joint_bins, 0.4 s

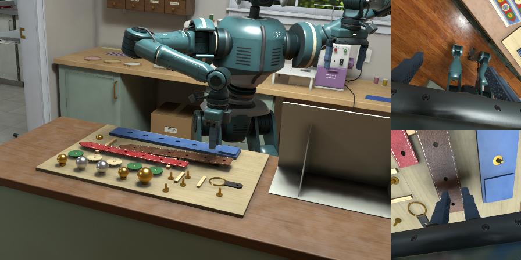R joints 99 55 -110 111 -89 77 -3, 424 -244 82, 0 0 -100, -85 53 0, 22. L joints -33 133 59 113 129 -90 56, 363 204 322, 0 0 -100, 0 -100 0, 110. Torso joints 380. Base. Camera 1588 -613 581, -90 24 -35, 23 97 6

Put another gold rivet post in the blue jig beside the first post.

119 91 134 38 146 129 74 52 128 128 128 128 128 128 128 255 128 128 128 128
